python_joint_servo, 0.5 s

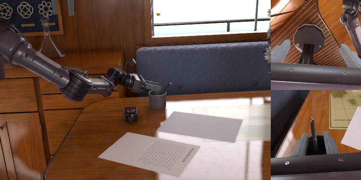R joints 43 38 -67 75 40 -60 58, 708 -354 96, 77 -56 -31, -59 -81 -1, 34. L joints 164 -10 -134 79 -32 81 -165, 438 -73 448, 0 0 -100, 0 -100 0, 110. Torso joints 682. Camera -375 -1351 595, 65 69 -33, 71 -70 -5
right.servo_j([0.745, 0.658, -1.169, 1.314, 0.698, -1.042, 1.004])
right.gripper.move(0.034)
left.servo_j([2.854, -0.182, -2.342, 1.377, -0.553, 1.411, -2.877])
left.gripper.move(0.110)
torso.move(0.682)

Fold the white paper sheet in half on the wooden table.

right.servo_j([0.584, 0.861, -0.985, 1.672, 0.517, -1.156, 0.996])
right.gripper.move(0.074)
left.servo_j([2.854, -0.183, -2.340, 1.378, -0.554, 1.410, -2.875])
